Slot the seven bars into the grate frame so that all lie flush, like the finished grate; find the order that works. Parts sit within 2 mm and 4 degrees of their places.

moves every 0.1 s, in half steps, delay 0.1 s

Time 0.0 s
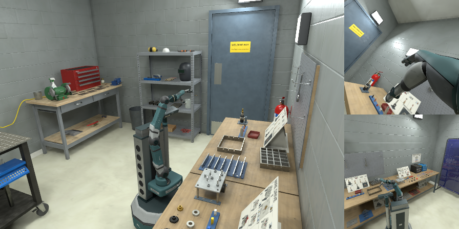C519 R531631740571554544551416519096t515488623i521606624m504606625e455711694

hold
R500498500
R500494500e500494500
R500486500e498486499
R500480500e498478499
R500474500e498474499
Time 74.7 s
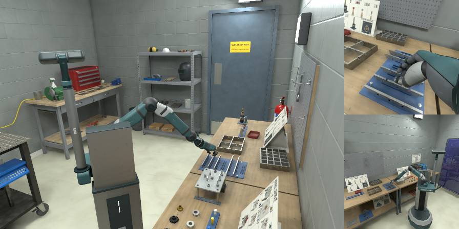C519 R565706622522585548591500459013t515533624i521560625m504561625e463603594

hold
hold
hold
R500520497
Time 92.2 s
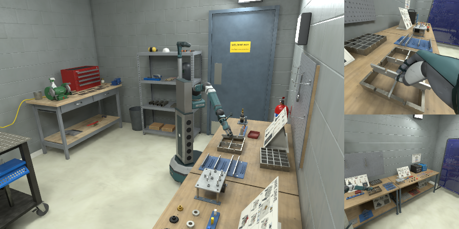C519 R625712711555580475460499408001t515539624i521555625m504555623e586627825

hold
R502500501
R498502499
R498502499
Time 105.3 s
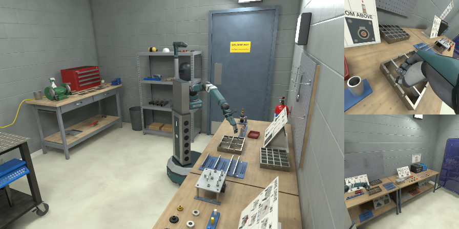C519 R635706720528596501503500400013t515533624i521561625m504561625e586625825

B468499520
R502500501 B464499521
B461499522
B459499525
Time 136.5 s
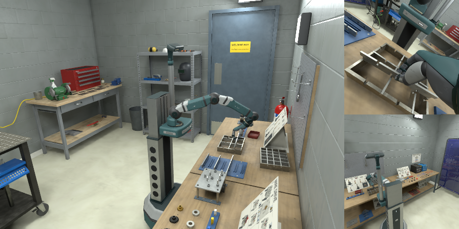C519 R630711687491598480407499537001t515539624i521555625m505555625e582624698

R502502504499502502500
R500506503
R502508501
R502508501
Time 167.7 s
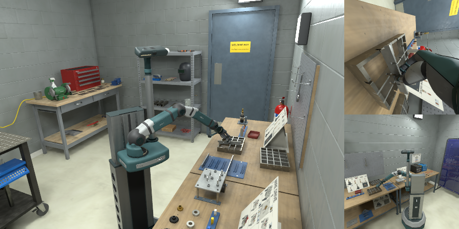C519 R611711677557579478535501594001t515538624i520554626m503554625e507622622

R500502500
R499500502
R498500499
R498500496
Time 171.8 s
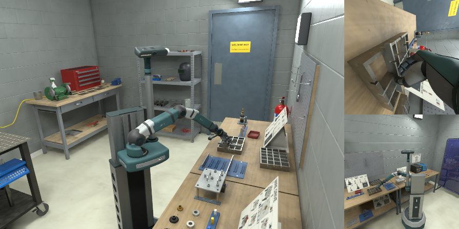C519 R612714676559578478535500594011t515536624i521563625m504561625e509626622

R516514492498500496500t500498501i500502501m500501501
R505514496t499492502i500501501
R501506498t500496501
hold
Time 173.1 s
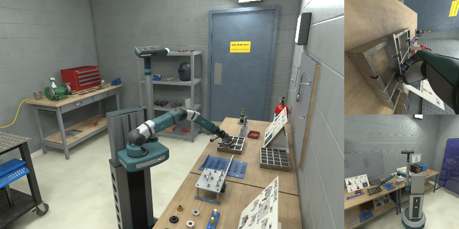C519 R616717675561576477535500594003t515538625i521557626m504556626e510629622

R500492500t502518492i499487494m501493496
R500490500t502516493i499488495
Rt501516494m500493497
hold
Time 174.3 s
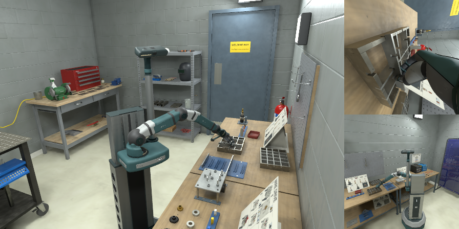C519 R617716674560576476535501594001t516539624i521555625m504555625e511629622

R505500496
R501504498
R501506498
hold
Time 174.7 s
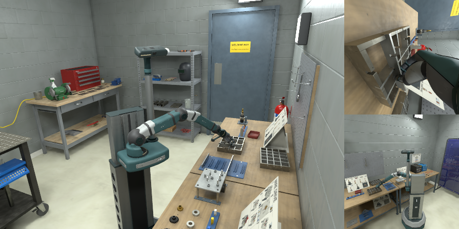C519 R618716674561576476534502594001t516539624i521555625m504555625e511630622

hold
hold
R500502500500500503500
R500504500499502504500
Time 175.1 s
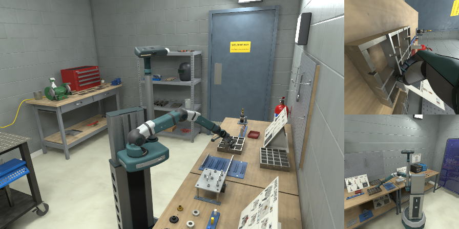C519 R618716674561576476535502594001t516539624i521555625m504555625e511631622

R500504500501502506500
R499502502499502504500
R497502500
R498504499500502503500
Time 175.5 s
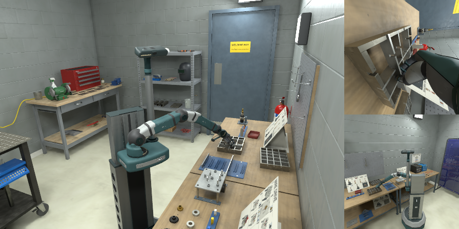C519 R618718674558578475535504593001t516539624i521555625m504555625e511632622

R500506500
R500506500
R501506498
R501508498499502504500
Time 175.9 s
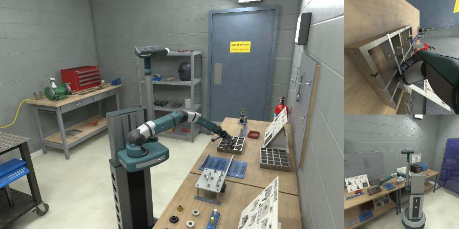C519 R618719674557578475536503593001t516539624i521555625m504555625e512633622

R502512497
R502514497501502506500
hold
R502514497
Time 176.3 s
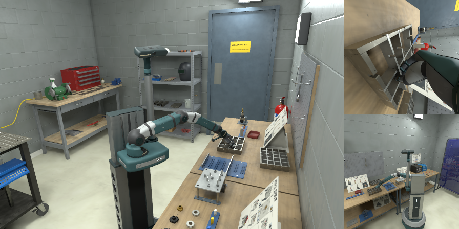C519 R618719674555580475537504593001t515539624i520555625m504554624e512635622

Rt501518493m500496499
hold
R502512497
R502510497
R503508500499502504500
R504510498498502506500
R504514498498502506500
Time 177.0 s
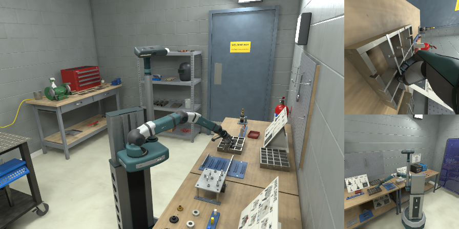C519 R618719674554580474537505593001t515539624i520555625m504554624e512635622

hold
hold
R502510497i500490496m501497500
R502508497
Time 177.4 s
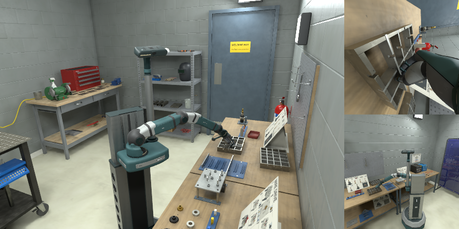C519 R618719674553581474537506593001t515538624i520554625m504554623e512636622

R504510498499502504500
R504514498
R502516497499502504500
hold
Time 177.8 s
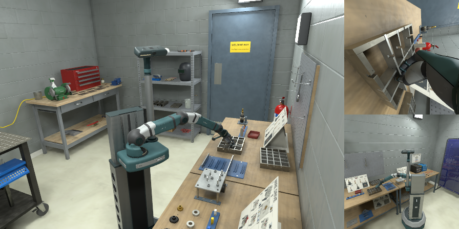C519 R618719674552581473537506593001t516538624i521554625m504553623e512637622

Rt500519492m500498501
hold
R502514497
R502512497
R504508498
R504510498498502506500
R504514498
R504514498499502504500
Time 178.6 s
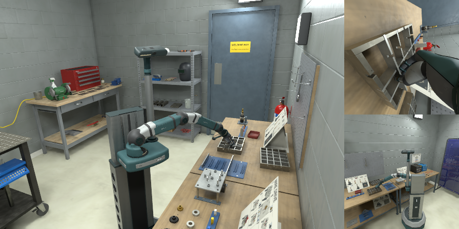C519 R618719674550582473538508592001t516538624i521554625m504553623e512637622

Rm500500501
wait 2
R502512497
R504508498
R504512498499502504500
R504514498499502504500
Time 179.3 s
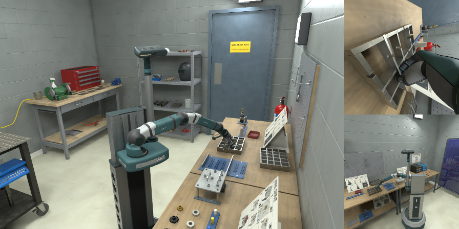C519 R618719674550582472538508592001t516538624i521554625m504553623e513638622

R504514498499502504500
Rt500520492m500500502
hold
hold
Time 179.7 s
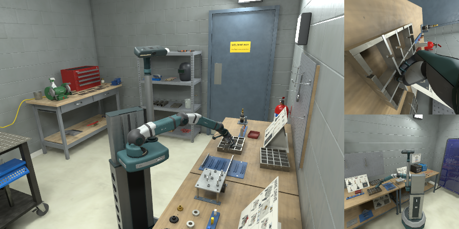C519 R618719674548583472538509592001t516538624i521554625m504553623e513639622

R502512497
R502510497m500501503
R504512498499502504500
R504516498
R504516498499502504500
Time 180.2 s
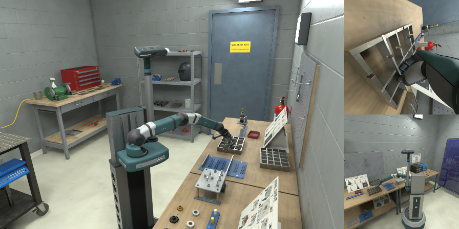C519 R618719674548583472538509592001t516538624i521554625m504553623e513639622

hold
hold
R502512497
R502510497500502503500
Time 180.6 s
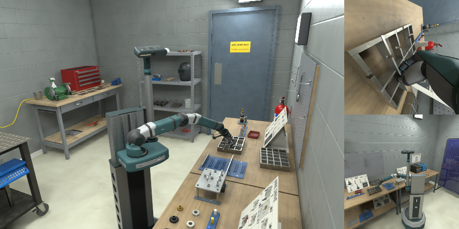C519 R618719675547583472538509592001t516538624i521554625m504553623e513640622

R504512498
R504516498499502504500
hold
R504516498500502503500
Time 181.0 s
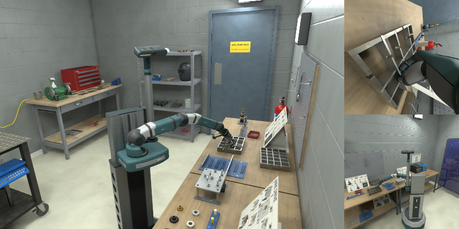C519 R618719675547584472539510592001t516538624i521554625m504553623e513640622

hold
hold
R502512497
R502510497
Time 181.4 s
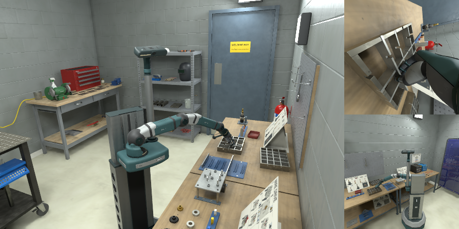C519 R618719675547584472539509592001t516538624i521554625m504553623e513640622

R504512498500502503500
R504516498
R505516496499502504500
hold
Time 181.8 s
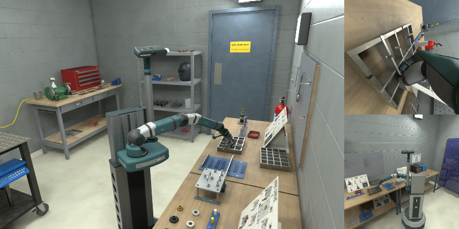C519 R618719675546584472539509592001t516538624i521554625m504553623e513640622

hold
R502512497500502503500t500522491m500503503
R502510497
R504512498
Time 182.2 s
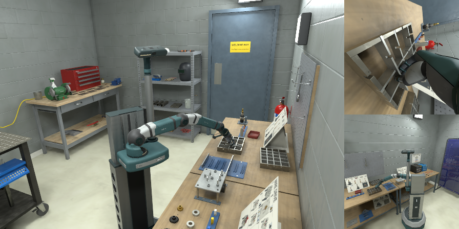C519 R618719675546584471539510591001t516538624i521554625m504553623e513641622

R504516498500502503500
hold
hold
R502512497
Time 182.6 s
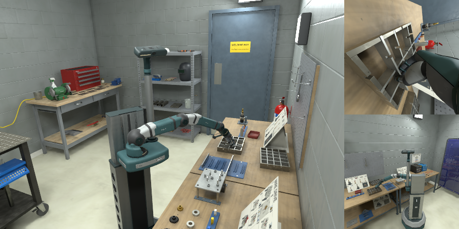C519 R618719675545584472540509591001t516538624i521554625m504553623e513641622

R502508497
hold
R504512498502502501500
R504514498
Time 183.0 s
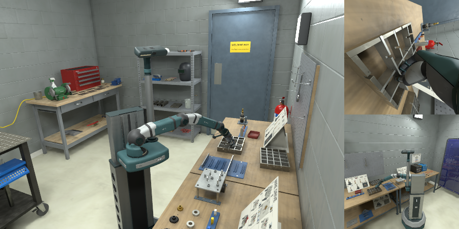C519 R618718674545585472540509591001t515538624i521554625m505554624e513640622

R504516498500502503500
R504518498
hold
hold
R504512498
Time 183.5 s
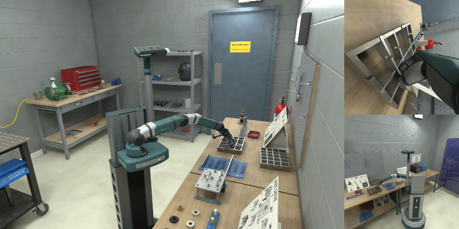C519 R618719675545585472540509591001t515538624i521554625m504553623e513641622

R502508497
R502510497502502501500
R504512498
R504516498500502503500
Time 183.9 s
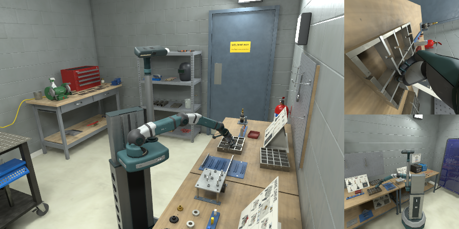C519 R618718674545585472541508591001t515538624i521554625m504554624e513640622

R504518498
hold
hold
R502512497
R502508497
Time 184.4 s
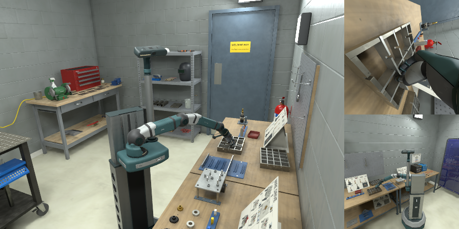C519 R618719674545585472541508591001t515538624i521554625m504553623e513640622

R504510498502502501500
R504512498
R504516498500502503500
R504518498
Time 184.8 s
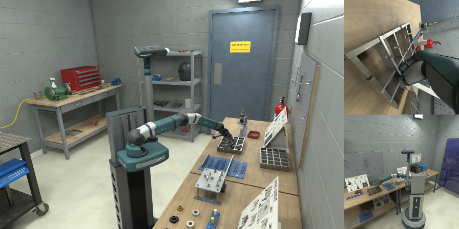C519 R618718674546585473541507591001t515538624i521554625m504554624e513640622

hold
R504518498500502503500
Rt502522491i499490496m500501503
Rt502519493m500495499
hold
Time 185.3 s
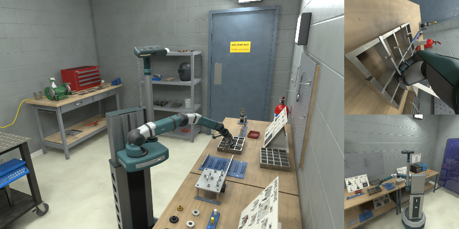C519 R618719675545585473542507591001t515538624i521553625m504553623e513640622

R502512497
R501506496
R502508497
R502512497
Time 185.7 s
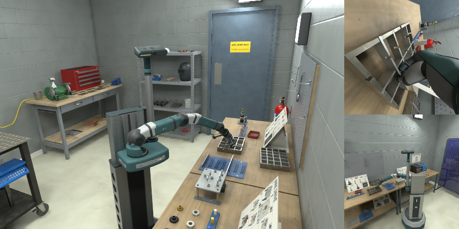C519 R618719675545585473542507591001t516537625i521553625m504553623e513640622

R502514497500502503500
R502516497
R502516497499502504500i499491496m500498500
hold
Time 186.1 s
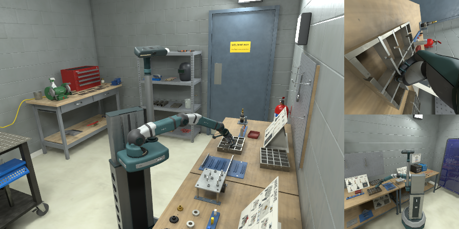C519 R618719675544585473542507590000t516537625i521553624m504552623e513640622

hold
hold
R502510497
R502508497498500503500
hold
